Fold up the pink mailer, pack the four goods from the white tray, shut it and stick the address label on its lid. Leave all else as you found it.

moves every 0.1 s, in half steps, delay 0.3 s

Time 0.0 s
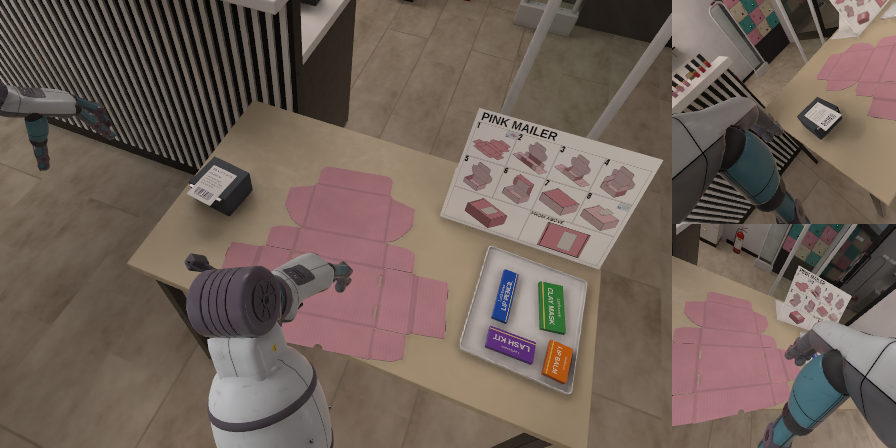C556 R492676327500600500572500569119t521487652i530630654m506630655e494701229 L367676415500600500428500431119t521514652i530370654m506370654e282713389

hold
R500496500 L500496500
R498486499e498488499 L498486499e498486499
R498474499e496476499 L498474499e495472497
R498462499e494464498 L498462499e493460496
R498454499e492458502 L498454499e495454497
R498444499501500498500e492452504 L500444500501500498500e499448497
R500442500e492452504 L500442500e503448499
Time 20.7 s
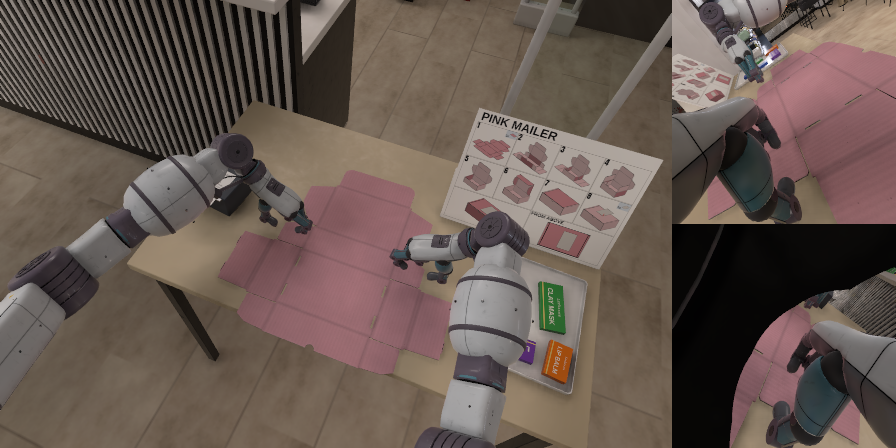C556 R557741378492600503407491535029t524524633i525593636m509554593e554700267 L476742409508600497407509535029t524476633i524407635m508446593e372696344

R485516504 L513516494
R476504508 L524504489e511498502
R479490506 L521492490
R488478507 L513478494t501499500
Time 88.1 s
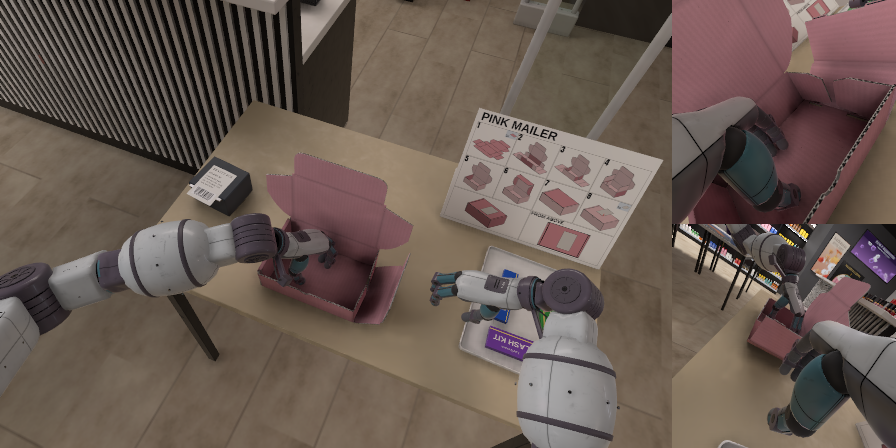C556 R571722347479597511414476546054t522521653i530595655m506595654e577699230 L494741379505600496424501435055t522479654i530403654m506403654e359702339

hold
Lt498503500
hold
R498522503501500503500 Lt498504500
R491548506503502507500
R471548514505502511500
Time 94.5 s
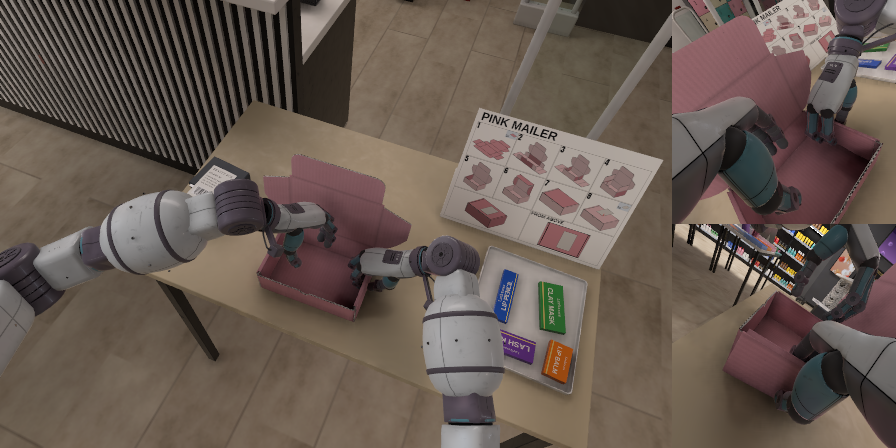C556 R526740369483598507409482537005t522547651i530572653m506574653e560709251 L493713376515598489428503431062t521483653i530401654m506401654e357694343

R499504502t503524490i499480492 L501502448462462448500e458586419
L519508446468464447500
Rt503526489i498480491m500493497 L541514438476464446500
L564522437483462443500e550638363
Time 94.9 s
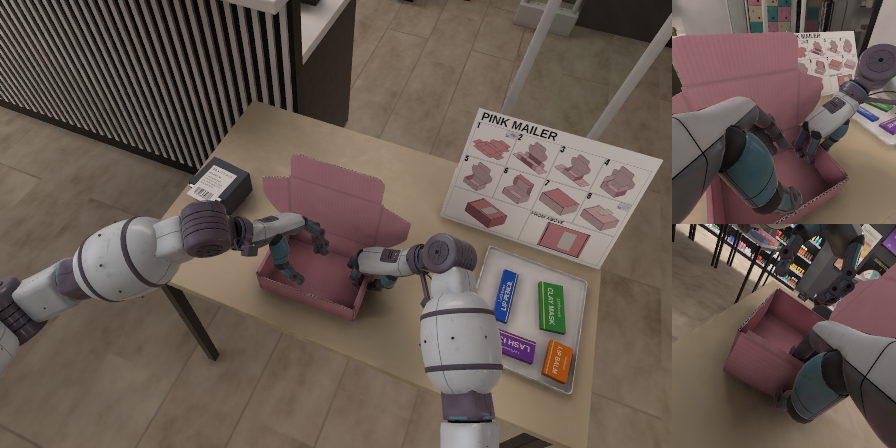C556 R526740369485599506409484538004t522548651i531570654m506572653e560708251 L493710364556578473453504412062t521483653i530401654m506401654e344713326

Rt504528488i500479491m500492497 L581526439486462442500e573632354
L586538442488466446500e592624340
L583550447489470455500e605612325
L561548459492478468500e582578358
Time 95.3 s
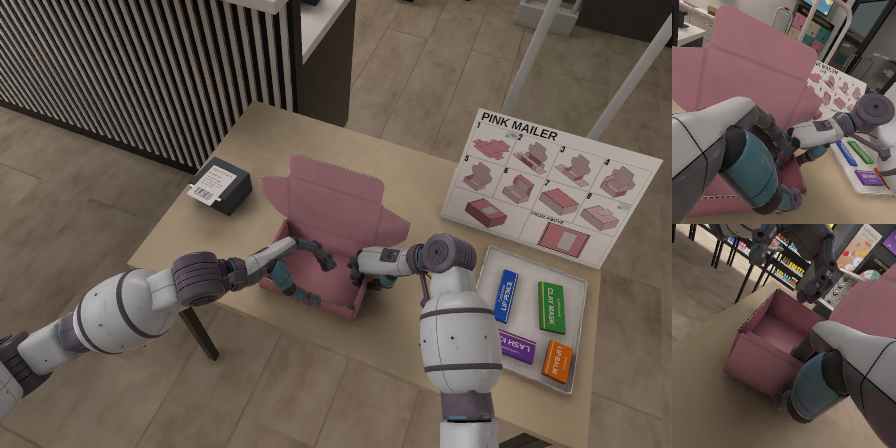C556 R526740369485599506409484538003t521548651i529570654m506572653e560708251 L502711353586547481478502403062t521483653i530401654m506401654e351737303

L532526478498488484500e545536422
Le513510473
Ri498478490m500491496
hold
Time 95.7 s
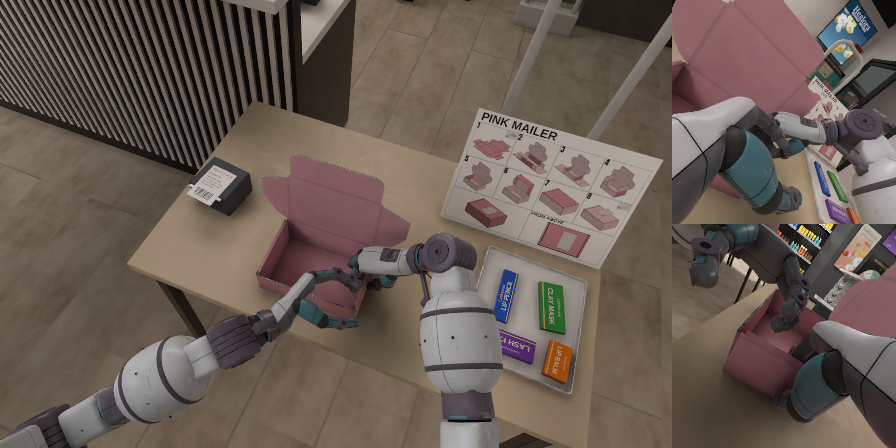C556 R526740370485599506409484538003t522548651i531570654m506572653e560708251 L516717345597523494494499400062t521483653i530401654m506401654e365751280

hold
hold
L503500499
hold
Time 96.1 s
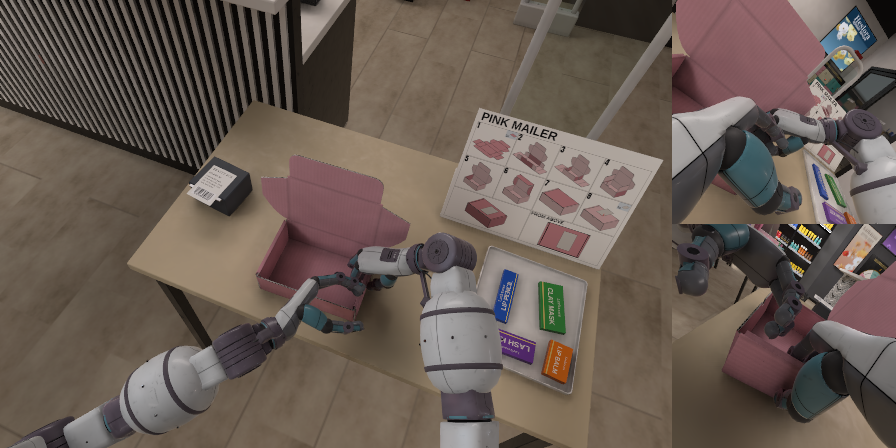C556 R526740370485599506409484538003t523548651i533570654m506572653e560708251 L517718345598521496496500400062t521483653i530401654m506401654e366752277

L503500499
hold
hold
L500504500
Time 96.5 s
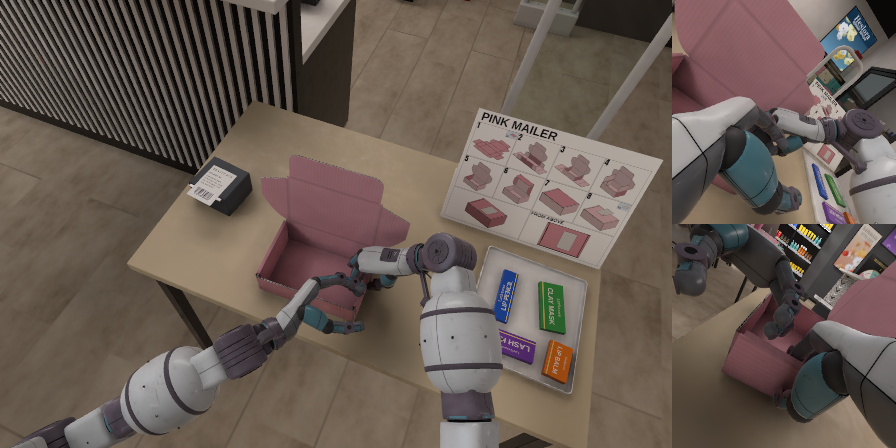C556 R526740370485599506409484538003t523548651i534570654m506572653e560708251 L518718345598521496496500400062t521483653i530401654m506401654e367752277

Rt503522491i495481492m501493497 L499512502498500499500
Rt502516494i495486494m501496498 L499524502
Rt501510497i497489496m500497499 L499528502
Rt502507498i499491497m500498499 L499530502
R502506501500500500500t502505498i500492497m500499499 L499532502
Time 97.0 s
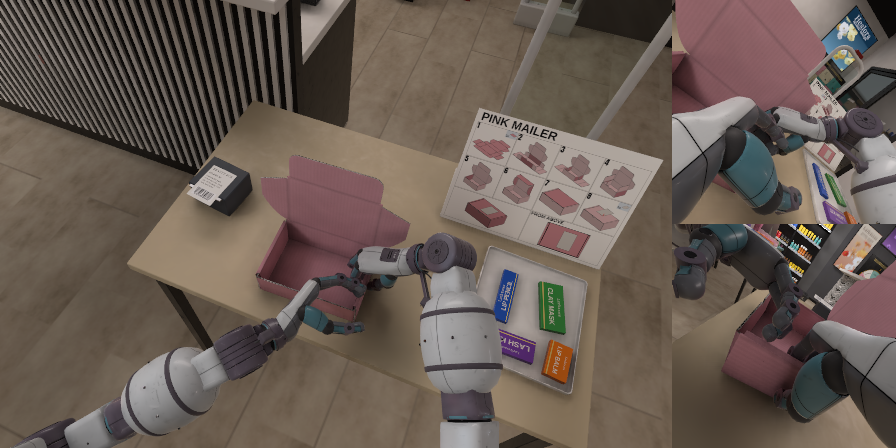C556 R526740369485599506409484538003t523548651i531570654m506572653e560708251 L518719345598520496496500400062t521483653i530401654m506401654e367753277

Rt502504499i499494498 L501536503
Rt502503499 L501538503m497499501
R502504501t502502500i500495499m500499500 L502540504e493502496
L502540504m494499501e495502497
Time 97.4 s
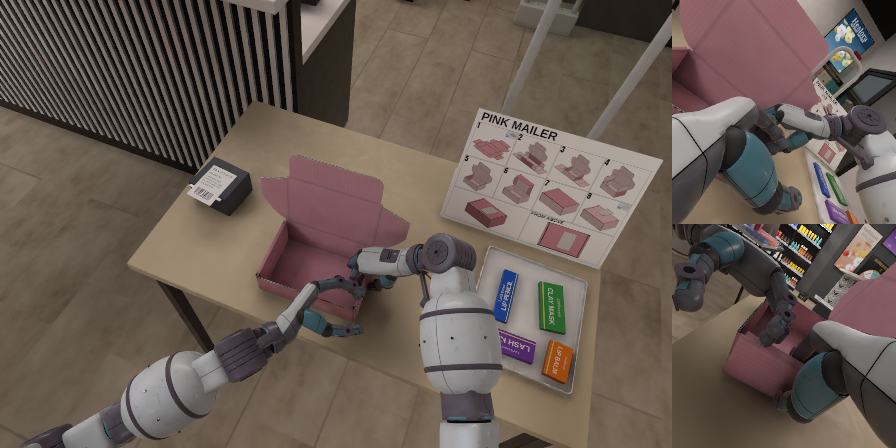C556 R526740369485599506409484538005t522546651i530571654m506573653e560708251 L517722344598519496496502400062t521483653i530401654m510401654e366753274

Rm500499500 L504540505m493500501e497502498
Rt502504499 L504540505m492500501e498502496
Lm491500501e498500499
Lm490501501
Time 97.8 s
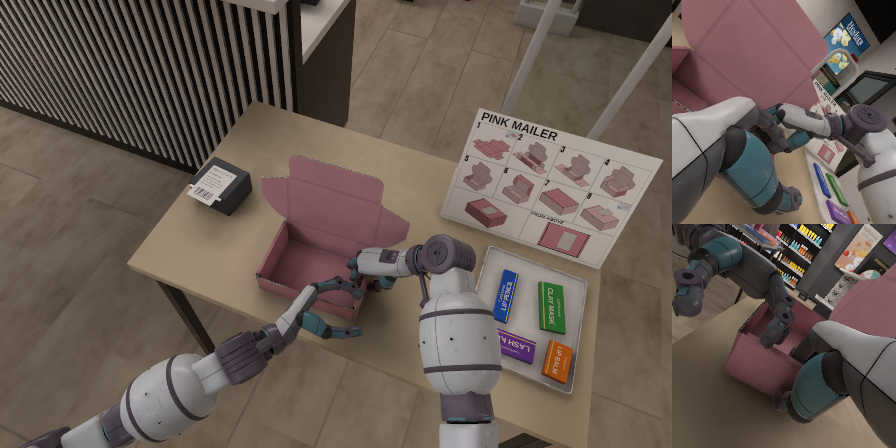C556 R525740369485599506409484538007t522545652i530571655m506573654e560708251 L517724344598518497496505400062t521484653i530401654m512400654e365754273

hold
Lm489501501
Rt501502500i500497499 L504534505t500502500i500498500m489499501
Rt500501500i500499500m500499500 L501522506487498506500m488499501
